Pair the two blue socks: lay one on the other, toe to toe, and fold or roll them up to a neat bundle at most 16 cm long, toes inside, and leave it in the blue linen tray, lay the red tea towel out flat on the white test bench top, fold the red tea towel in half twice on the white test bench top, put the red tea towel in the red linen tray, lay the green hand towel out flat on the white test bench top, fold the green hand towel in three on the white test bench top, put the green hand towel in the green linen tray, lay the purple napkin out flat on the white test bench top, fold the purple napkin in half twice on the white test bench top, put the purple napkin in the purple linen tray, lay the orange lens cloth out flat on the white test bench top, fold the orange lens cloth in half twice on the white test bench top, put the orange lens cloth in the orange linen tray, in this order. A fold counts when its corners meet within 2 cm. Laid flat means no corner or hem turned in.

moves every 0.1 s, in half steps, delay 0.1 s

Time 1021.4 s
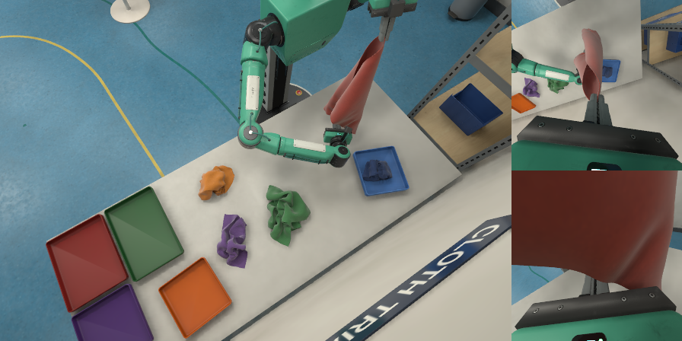C569 R585766417510526596599500490002e489739383 L590652414514597478599487505002e638635491

R494490500494506502500 L514506518502490506500
R490484500490508504500 L524508528502482510500
R486482500488510506500 L530512532502478512500
R484480498486512506500 L534514534504476512500
R484480496488512506500 L532514534504476514500e540510526
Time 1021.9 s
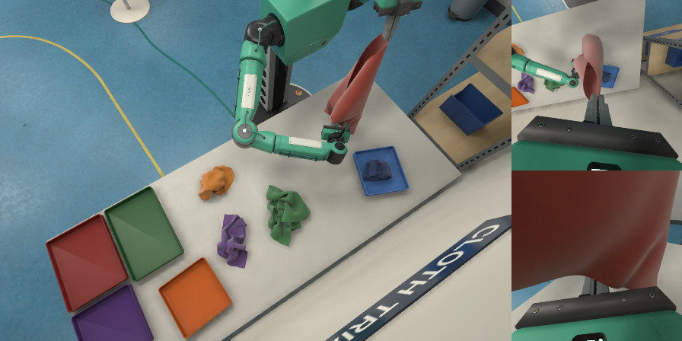C569 R582763416515534593599502483002e484736382 L595655419510598481598494519002e645637494

R484480496488510506500 L532514534504476514500
R486480498486510506500e472468498 L532514534502474512500
R486480498486512506500 L532514534504474512500
R486478498486512506500 L532514534504476514500
R484478496488512506500 L534514532502476514500e542512532
